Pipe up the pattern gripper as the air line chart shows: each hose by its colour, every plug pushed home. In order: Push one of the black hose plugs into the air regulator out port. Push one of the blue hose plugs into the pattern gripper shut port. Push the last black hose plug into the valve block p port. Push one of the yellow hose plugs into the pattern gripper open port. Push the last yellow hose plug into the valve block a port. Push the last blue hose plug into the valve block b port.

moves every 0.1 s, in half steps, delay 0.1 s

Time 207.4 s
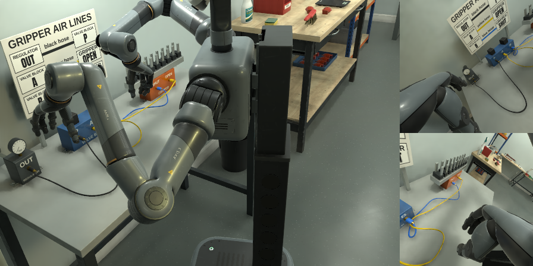C531 R432651576480597487553522582032t517523623i526571625m506571625r487541567e460585639 L395632481501600497582497443096t517513622i529394623m506393625r482393621e463646423

hold
hold
hold
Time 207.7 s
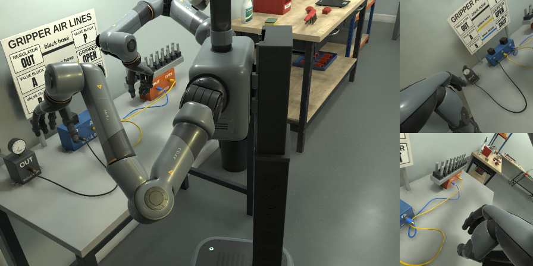C531 R432651576480597487553522582032t517523623i526571625m506571625r487541567e460585639 L395632481501600497582497443096t517513622i529394623m506393625r482393621e463646423

done
